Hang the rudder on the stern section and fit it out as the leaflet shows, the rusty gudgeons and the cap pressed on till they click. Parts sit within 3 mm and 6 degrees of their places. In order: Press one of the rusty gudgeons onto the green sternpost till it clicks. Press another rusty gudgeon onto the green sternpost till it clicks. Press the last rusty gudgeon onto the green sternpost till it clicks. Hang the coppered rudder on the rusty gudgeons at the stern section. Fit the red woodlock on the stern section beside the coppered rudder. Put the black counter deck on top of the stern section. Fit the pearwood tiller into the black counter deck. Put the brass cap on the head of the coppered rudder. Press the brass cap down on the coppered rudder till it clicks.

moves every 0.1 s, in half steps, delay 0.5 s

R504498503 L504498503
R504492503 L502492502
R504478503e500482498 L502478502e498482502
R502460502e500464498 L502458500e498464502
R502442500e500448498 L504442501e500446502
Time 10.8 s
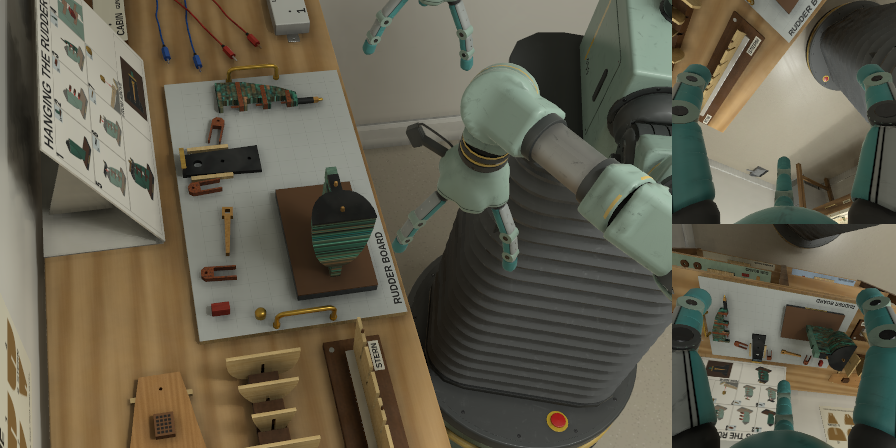C555 R555720491500600500486500401142t500418647i571541647m429541647e567678558 L564732413500600500514500599142t500582647i571459647m429459647e610668360

R504436501e501440496 L504434501e499440504
R504438501e500444498 L504438503e497442504
R504446503e498450500 L502444502e496446501
R502460502e494460501 L502458502e490454498
R502476502
hold
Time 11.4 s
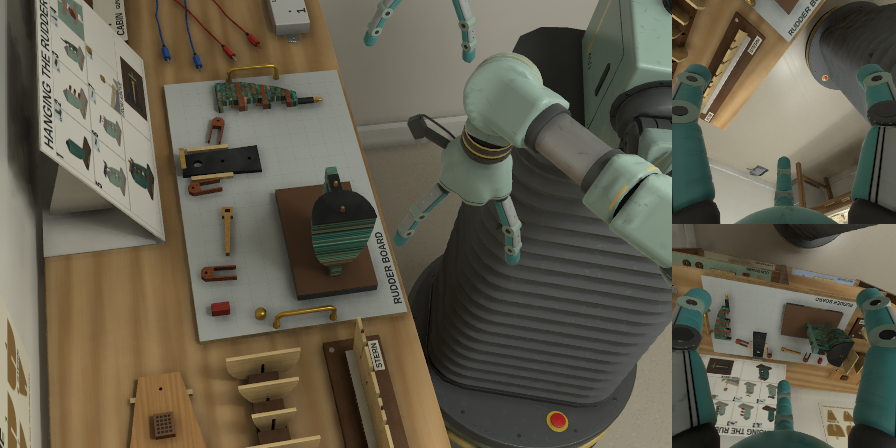C555 R555715491500600500486500401142t500418647i571541647m429541647e568673558 L564726413500600500514500599142t500582647i571459647m429459647e611664361

hold
hold
hold
hold
hold
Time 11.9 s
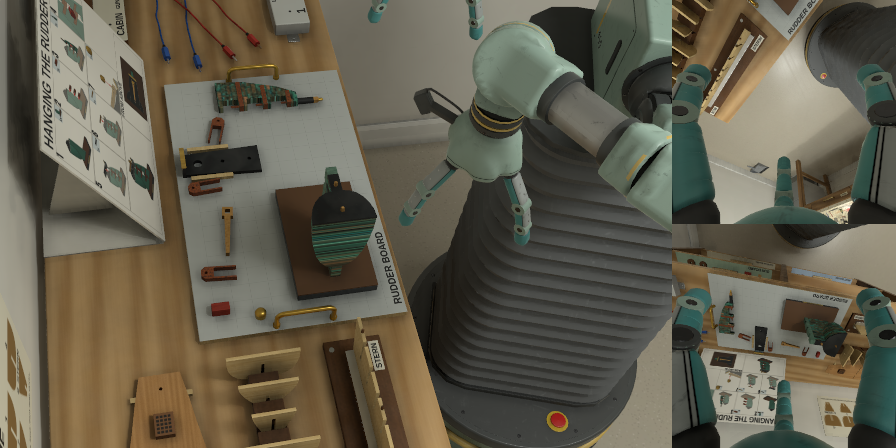C555 R555705491500600500486500401142t500418647i571541647m429541647e567663558 L564716413500600500514500599142t500582647i571459647m429459647e610653360

B500500504
B501501513
B503503524
B505505535
B505506546
B506507555
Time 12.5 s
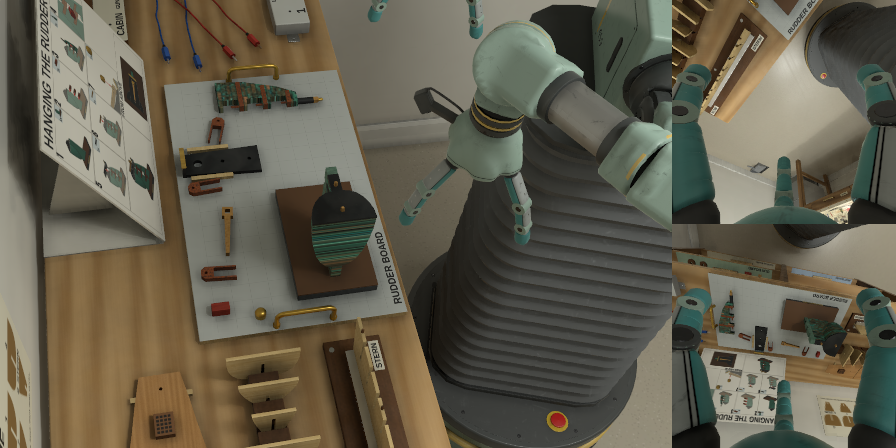C555 R555705491500600500486500401142t500418647i571541647m429541647e567663558 L564716413500600500514500599142t500582647i571459647m429459647e610653360

B507508563
B508508569
B508509574
B508510577
B508510578
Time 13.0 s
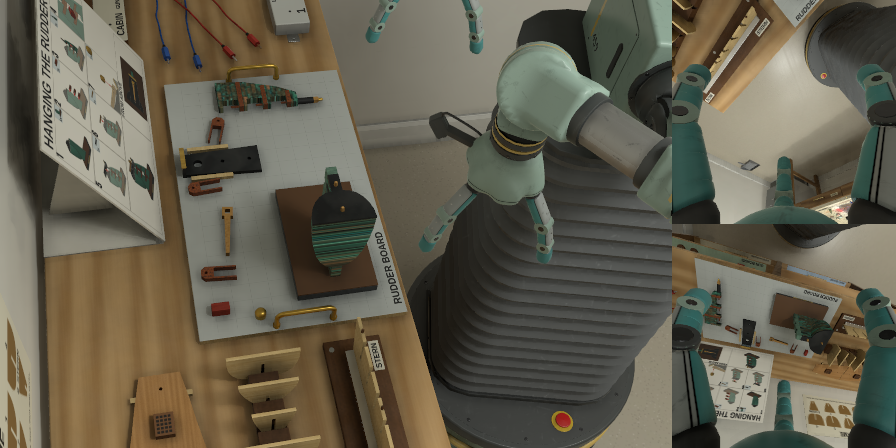C555 R553705482500600500494500400142t500418647i571541647m429541647e558663547 L569716405500600500506500600142t500582647i571459647m429459647e622653355

B508510578
B508509576
B508509571
B507508565
B506507557
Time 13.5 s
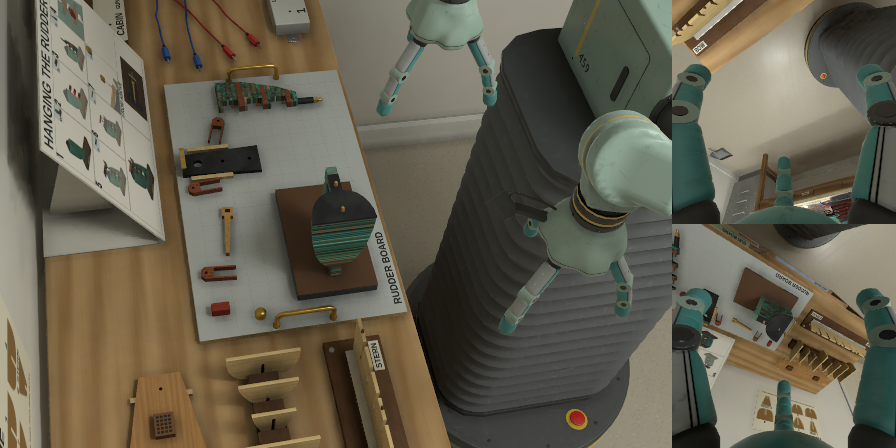C555 R553705450500600500522500403142t500418647i571541647m429541647e541663517 L590716381500600500478500597142t500582647i571459647m429459647e653653348

B505506549
B505505539
B504503528
B502502517
hold
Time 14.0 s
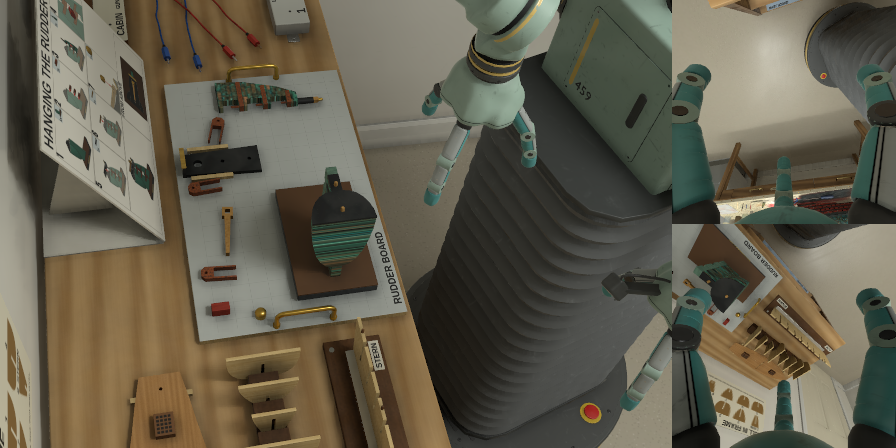C555 R562705420500600500548500412142t500418647i571541647m429541647e532663482 L617716363500600500452500588142t500582647i571459647m429459647e686653349

hold
R482514527500492500500t500502500i499499500m501499500 L513528494504510503500t500498500i498501500m502501500 B500500500
R462532547500482500500t500502501i498499501m502499501 L524562480507522507500t500491500i492505500m508505500
R439550569500472500500t500506502i491495503m509495503 L537596467510536512500t500488500i490506500m510506500
R431558578500468500500t500507500i494497500m506497500 L540610463511542515500t500489500i490506500m510506500
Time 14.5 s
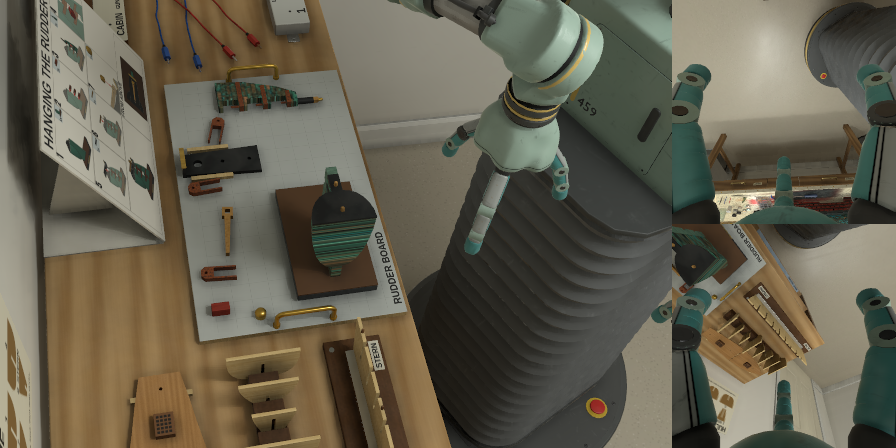C555 R570705407500600501559500420142t500418647i571541647m429541647e531663464 L631716358500600500441500580142t500582647i571459647m429459647e701653353

R436552575500470500500t500510499i492496499m508496499 L534602472509540514500t500493500i490505500m510505500
R449542563500474500500t500508498i494497498m506497498 L524586484508534512500t500494500i490505500m510505500
R458534555500478500500t500507499i494496499m506496499 L518570491506530509500t500495500i496502500m504502500e525604487
R462530547500478500500t500506499i497498499m503498499 L514566493506528509500t500494500i496503500m504503500e520582494
R452538556500474500500t500507500i497498500m503498500 L508578500506534513500t500493500i490506500m510506500e518544504
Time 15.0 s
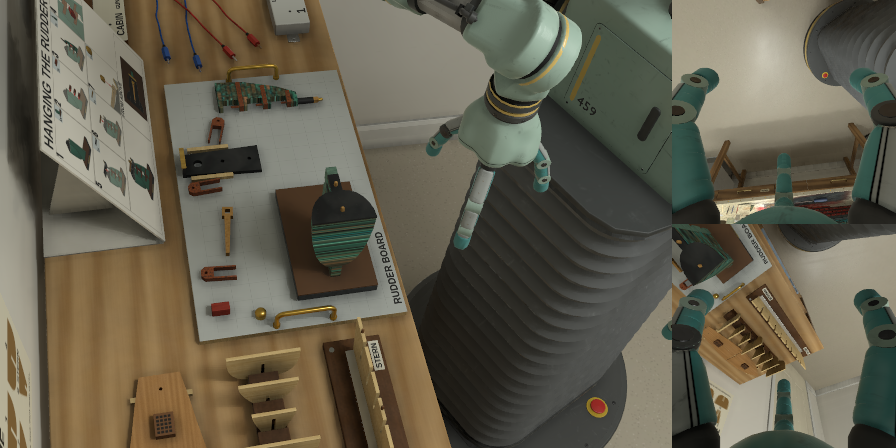C555 R565709413500600500566500425141t500421648i568539648m432539648e526666469 L634724355497600504449495586130t500573647i563464647m437464647e706662350

R439550569500464500500t500507500i495497500m505497500 L500600508507544518500t500492500
R428560586500458500500t500507500i490494500m510494500 L486610530508552522500t500492500i490506500m510506500
R422564595500452500500t500507500i490494500m510494500 L466606550509556526500t500493500i490506500m510506500
R420566594500450500500t500506500i490494500m510494500 L443588570508558530500t500493500i490506500m510506500
R420566594500450502500t500506500i490495500m510495500 L426568583507560534500t500493500i490506500m510506500
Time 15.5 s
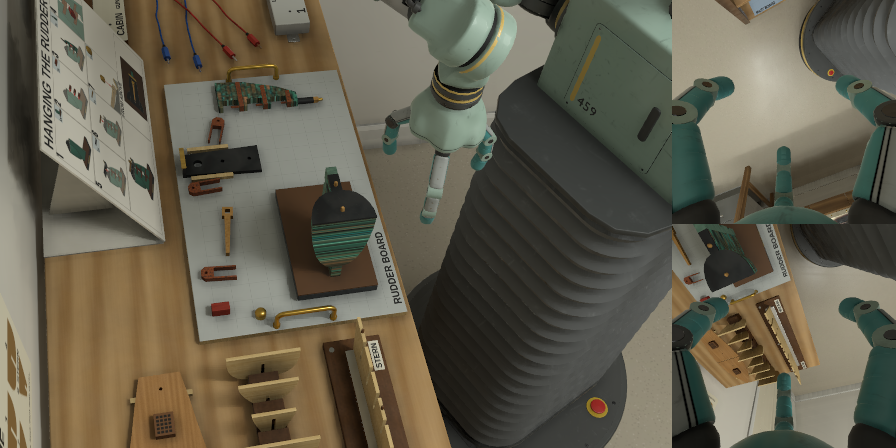C555 R553719425500600500579500439115t500435646i557533647m443533647e518672485 L639743351489599512472485595106t500562647i553469647m447469647e715688346

R422566593500448502500t500506500i490494500m510494500 L416548593505560538500t500489500i489506500m511506500
R422566593500448500500t500506500i490495500m510495500 L411532600504562540500t500488500i489506500m511506500
R422566595500448500500t500509500i490494500m510494500 L406522604502560543500t500488500i489506500m511506500
R420566594500448500500t500512500i495497500m505497500 L406516606501560545500t500487500i489507500m511507500
R420566594500446502500t500512500i494496500m506496500 L404516605499558547500t500487499i489507499m511507499
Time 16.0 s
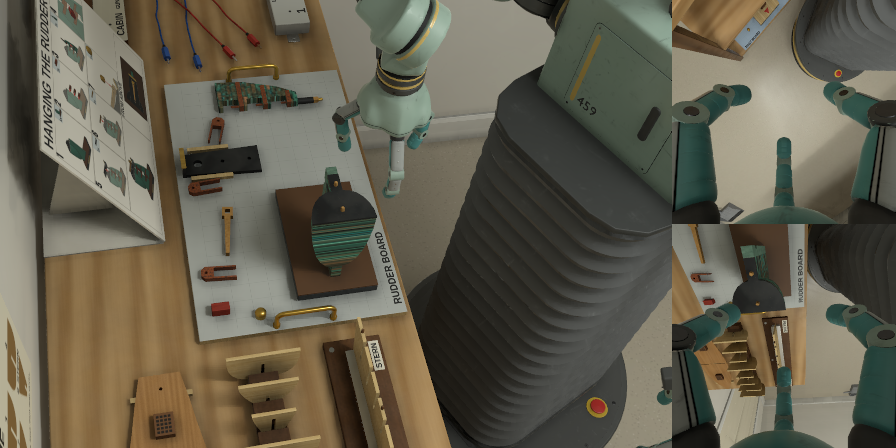C555 R539731441501600500593499464090t500446646i545526647m455526647e512680506 L634764357480595523510478597074t500550647i537479647m463479647e715698345

R420566594500446502500t500512500i495497500m505497500 L406516606499556547500t500487499i490506499m510506499
R420566592500446502500t500505500i495497500m505497500 L404516603497554548500t500487500i495503500m505503500
R420566592500448502500t500505500i496498500m504498500 L406514604494552550500t500489500i496502500m504502500
R420566592500448502500t500502500i497498499m503498499 L406514604494548550500t500498499i495503498m505503498
R422566593500450502500t500501500i499499500m501499500 L406516604494546552500t500501500i499501500m501501500
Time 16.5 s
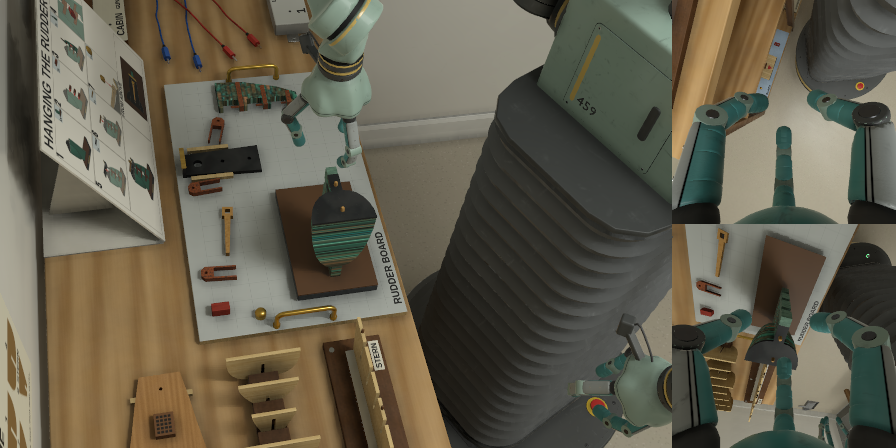C555 R522745460501600500600499501060t500458646i531518647m469518647e513688530 L615772377467587537556486582038t500533647i521488647m479488647e703728342

R422566593500450502500t500502500i496498499m504498499 L406516604492542549500t500497499i497502498m503502498e404584544
R423568591500452502500t500501500i500500501m500500501 L406516604492540549500t500491497i492504495m508504495
R423570591502454502500t500501500i500501500m499500500 L406516604490536549500t500487494i486508491m514508491e402560544
R425572589502456502500i501501500m499501500 L406516604491532547500t500490495i488507492m512507492e398534529
R428574586500458502500 L414514595491528543500t500505503i504497503m496497503e401510517
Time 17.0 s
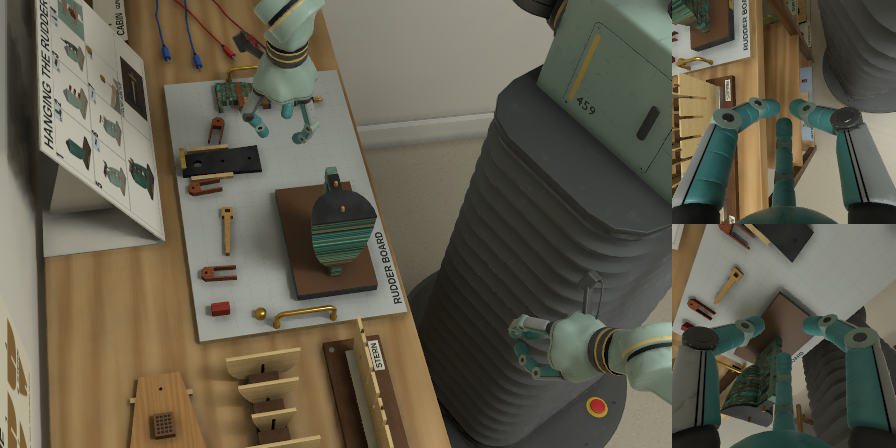C555 R505759478501600499593500538043t500470646i525515647m475515647e518695548 L594775398457575550584512554011t500515646i511494646m489494646e683749344

R431578582500460502500 L424512585493522535500t500500501i499500500m501500500e408498510
R444578568500466502500 L447508559495516525500t500504502i504496503m496496503e433494507
R460574547500474502500 Lt500501501
R478554526502484502500 L492500511
R492530511 L502498502i502499501m498499501
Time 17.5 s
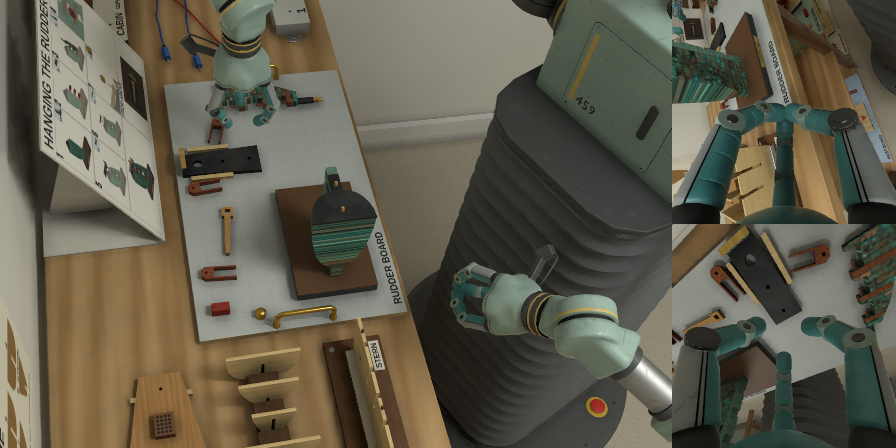C555 R488774497501600500575500567041t500471646i524514647m476514647e523701556 L573779420448562560585545527000t500509644i506498643m494498643e663763353

hold
hold
hold
R502496500
hold
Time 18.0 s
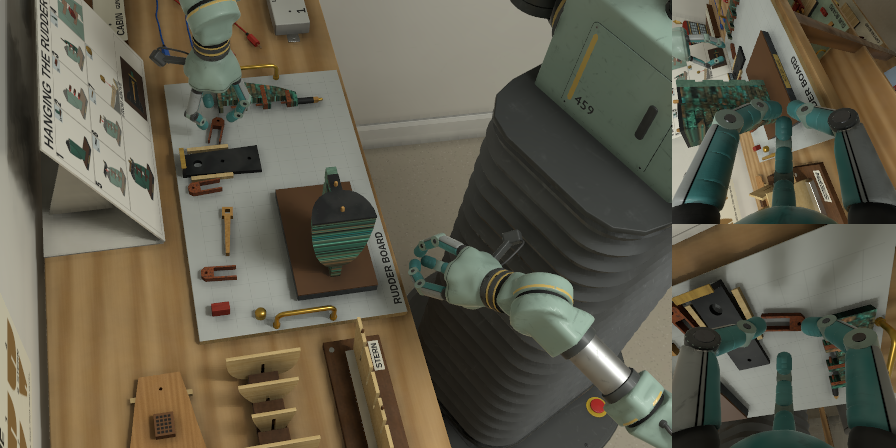C555 R477789509501600499559500581041t500471646i524514646m476514646e523706556 L562780432446555563579559516007t500512646i509494646m490494646e650763354

hold
R504494499 L504496499
R506492499
L504496499
L504496499
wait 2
R502510498
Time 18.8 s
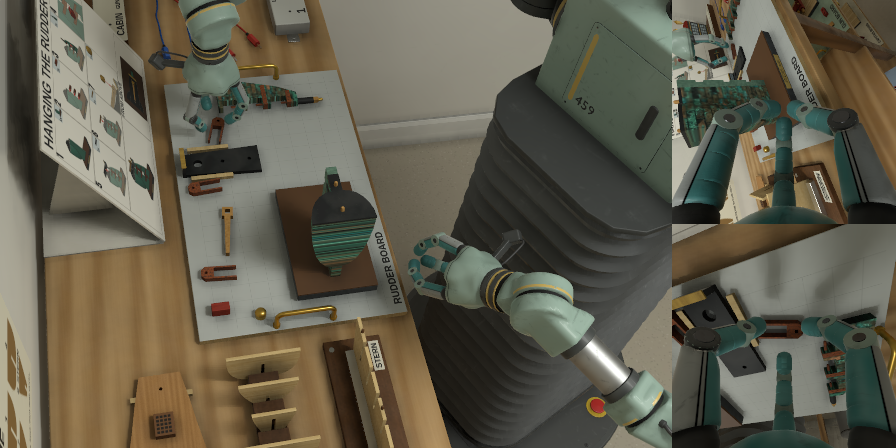C555 R476792510500600500557500582041t500471646i524514646m476514646e523706556 L562780432445555563579560516009t500512646i511494647m489494647e650763354

R500522498
R500532498
R502532498
R504524499
R504514499
hold
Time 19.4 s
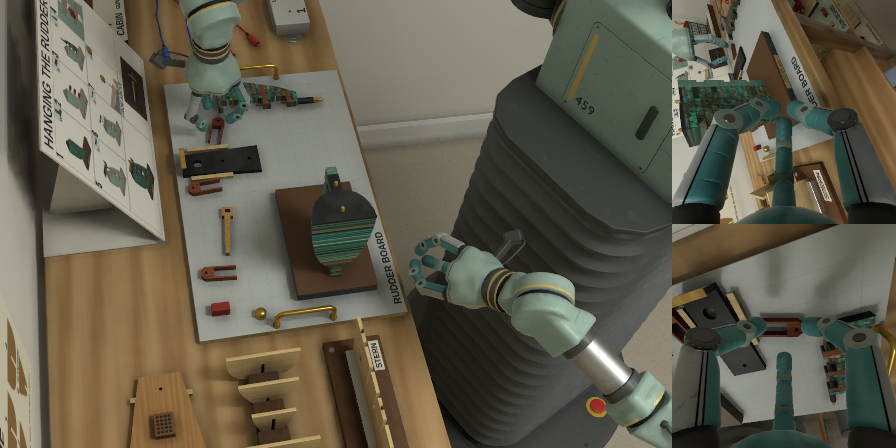C555 R476792510500600500557500582041t500471646i524514646m476514646e523706556 L563780432445555563579560516009t500512646i511494647m489494647e650762354

R502500498500498500500
hold
hold
hold
hold
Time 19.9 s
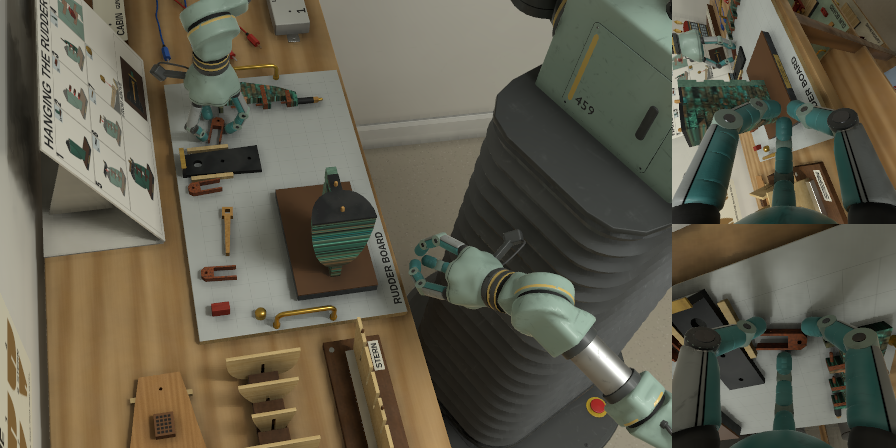C555 R476798510500600500557500582041t500471646i524514646m476514646e522709554 L563780432445555563579560516009t500512646i511494647m489494647e650762354

Ri501500500m499500500
hold
R502496500
Rt500504500i497498500m503498500
hold
Rt500504500i496498500m504498500
Rt500504500i496498500m504498500
Rt500504500i497498500m504498500
Rt500501499i499499499m502499499
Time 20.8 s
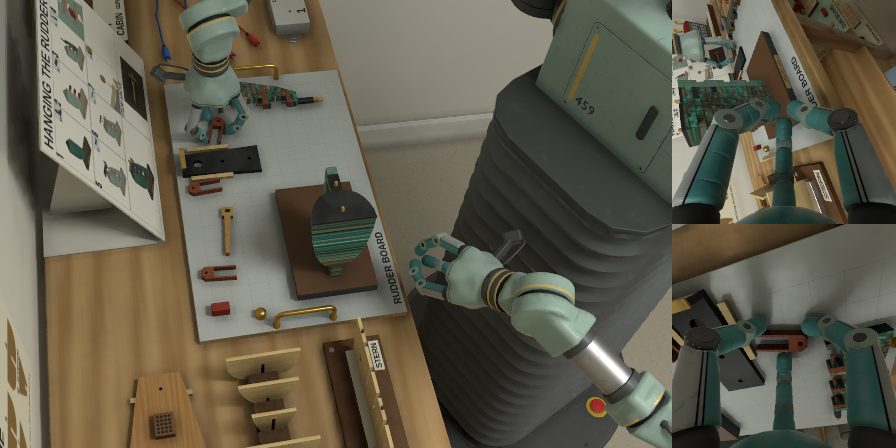C555 R476799510500600500556500583041t500471646i524514646m475514646e522709554 L563780432445555563579560516009t500512646i511494647m489494647e650763354

Rt500503498i495497497m506496497
Rt500505498i492496497m508495496
Ri493497498
Ri493499498m508496497
Rm509496497
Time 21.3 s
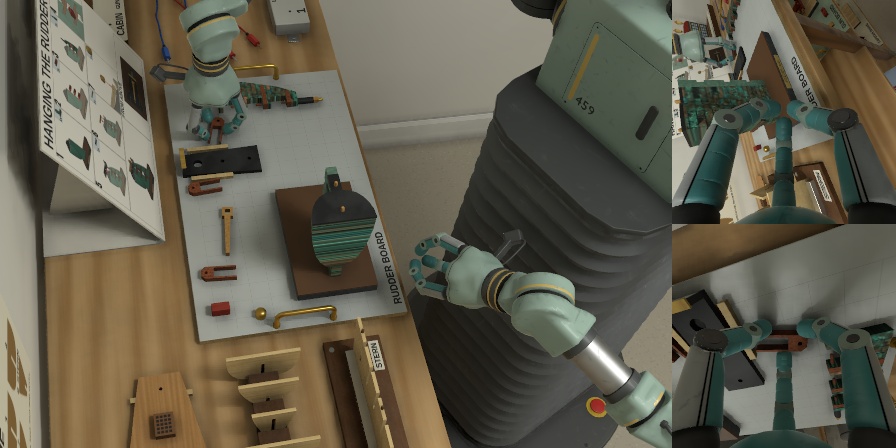C555 R476798510500600500556500583031t500477647i520512647m479512647e522709554 L563780432445555563579560516009t500512646i511494647m489494647e650763354

hold
Rt500502499i494500498
hold
R504492499i494501498m510497496
R505474497
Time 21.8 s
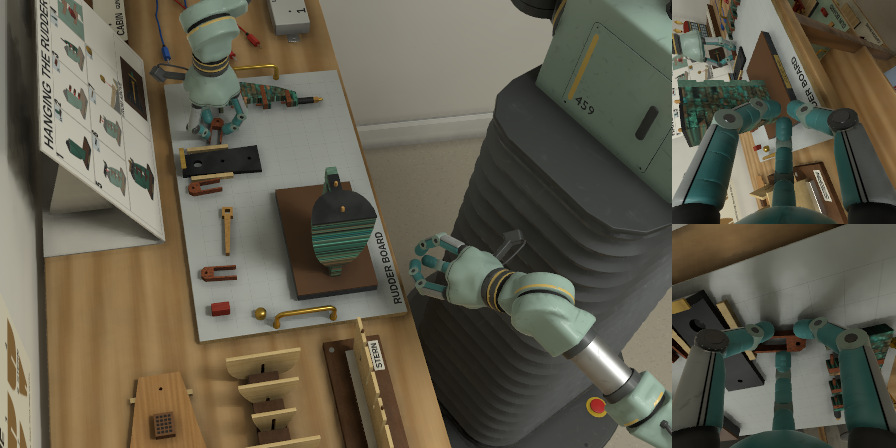C555 R476799510500600500556500583027t500480645i518509645m479511646e522709554 L563780432445555563579560516009t500512646i511494647m489494647e650763354

R510454492i493501498
R523444476500496500500m509497497e501478504
R542446455500492500500t500501500e498474500
R561454431500486500500
R577462411500484500500m510496496
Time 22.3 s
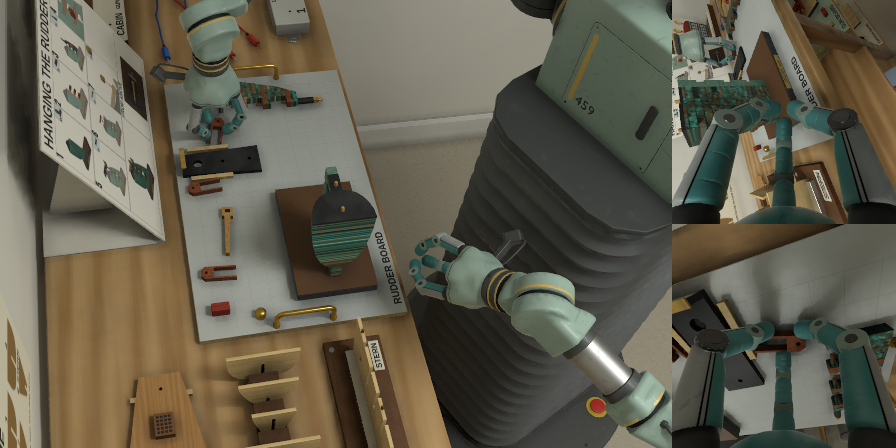C555 R476798510500600500556500583027t500480645i518510645m479511646e522709554 L563780432445555563579560516009t500512646i511494647m489494647e650763354

R587470401500482500500
R590478396500480500500
R592484396500480500500
R590492396500480500500
R584504405500484498500
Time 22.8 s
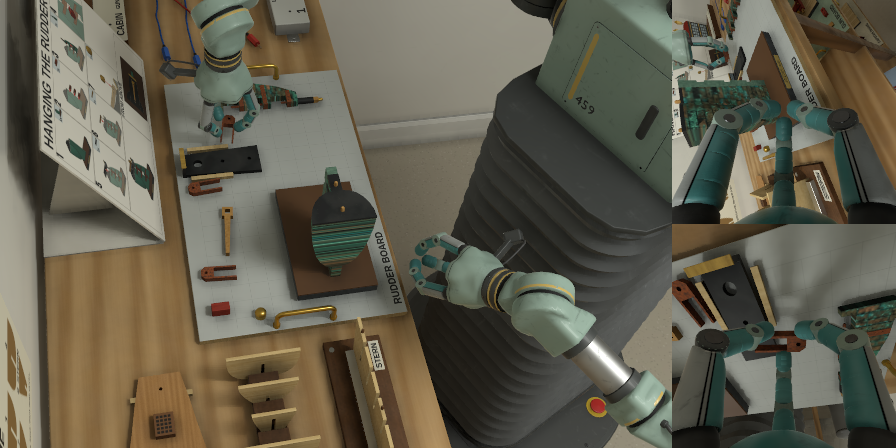C555 R481790504500600500553500585027t500480645i518510645m479512646e522705555 L563780432445555563579560516009t500512646i511494647m489494647e651762354

R571516418498486498500i493501498
R549530447e480514447
R528538471498494500500
R515534489m510497496
R507522497
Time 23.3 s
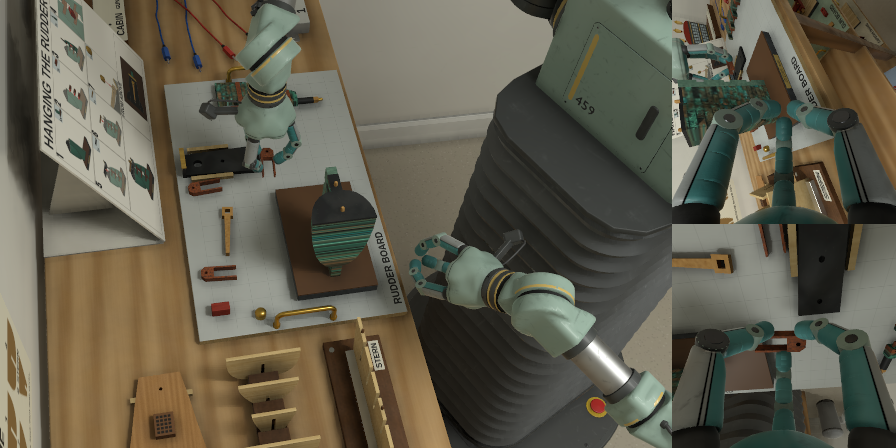C555 R501786481499600500540500592027t500480645i518510645m479512646e518704547 L563780432445555563579560516009t500512646i511494647m489494647e650762354

hold
R502502500t499500500
hold
Ri494500498
hold
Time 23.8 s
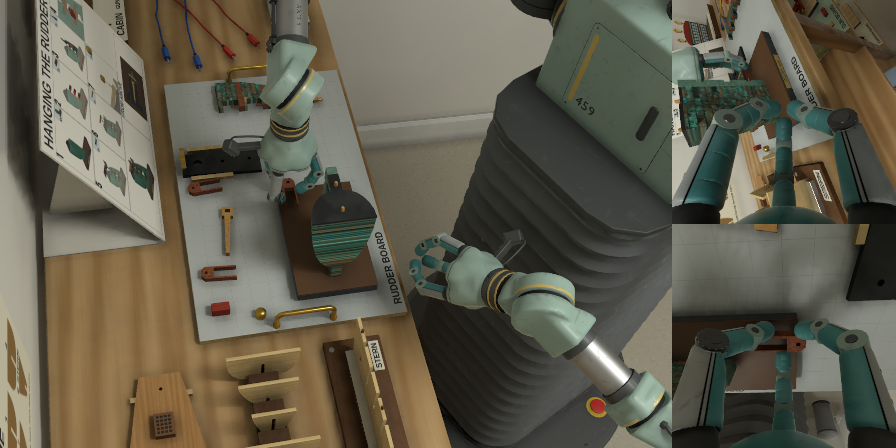C555 R509792472500600500535500594027t500480645i518511645m479512646e514706537 L563780432445555563579560516009t500512646i511494647m489494647e650763354

Rm511497496
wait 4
R502498500i497500499m505498498
Ri499500500m501500500
Rt500498500i501501500m499501500
Rt500497500i502502500m498501500
Rt500496500i503502500m498501500
hold
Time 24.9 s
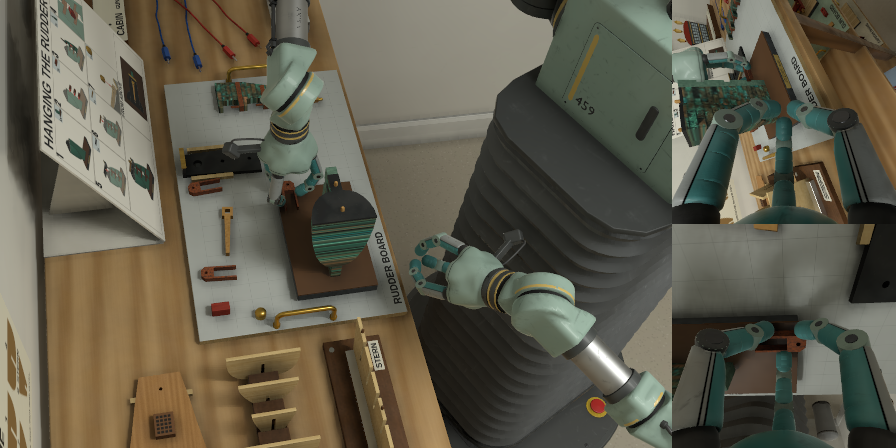C555 R509793472500600499535500594027t500480645i518510645m480512646e514707537 L563780432445555563579560516009t500512646i511494647m489494647e650763354

Rt500498500i502501500
Rt500498501i502501501
R503498505495510497500t500498501
R504498511481526492500t500498501
R505500517468542486500i501501500
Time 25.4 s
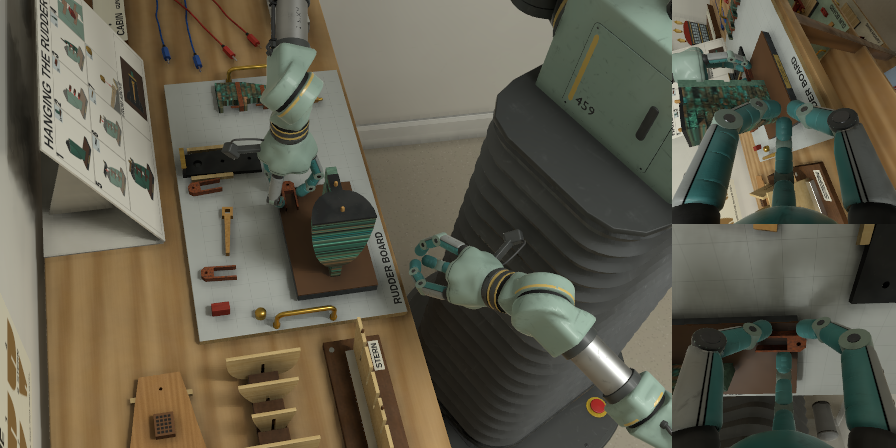C555 R509793472500600499535501594033t500477645i520512646m477513647e514707537 L563780432445555563579560516009t500512646i511494647m489494647e650763354

R504500523457554481500
R503502525455558479500
R503502525457556479500
R502500519466544485500
R502498511479528492500
hold
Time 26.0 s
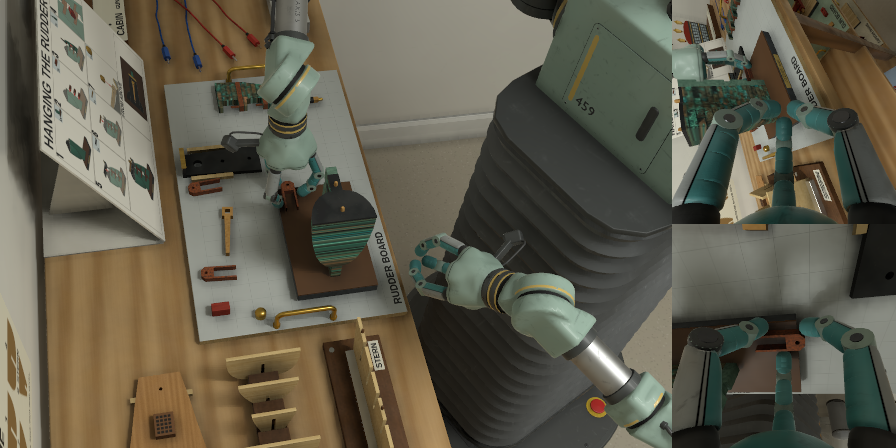C555 R509794473504600491545506589037t500473647i523513647m477513647e516709543 L563780431445555563579560516009t500512646i511494647m489494647e650763354

hold
hold
hold
R504498501
R506500501500502500500t500504500i497498500m504498500
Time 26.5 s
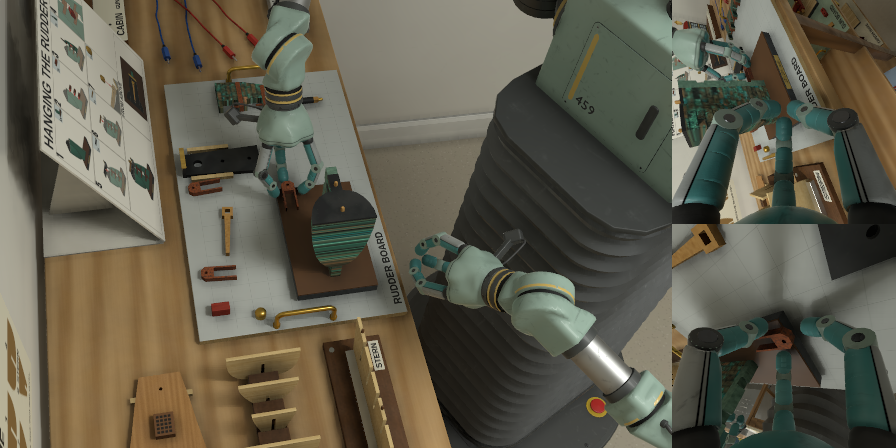C555 R509794476508593463574519564038t500473647i524514646m476513647e525712559 L563780432445555563579560516009t500512646i511494647m489494647e650763354

Rt500505500i491495500m505498500
Rt500505500i496498500m505497500
Rt500505500i496497500m505497500
Rt500505500i497498500m505497500
Rt500503499i495497499m505498498
Rt500505497i492495496m509495495
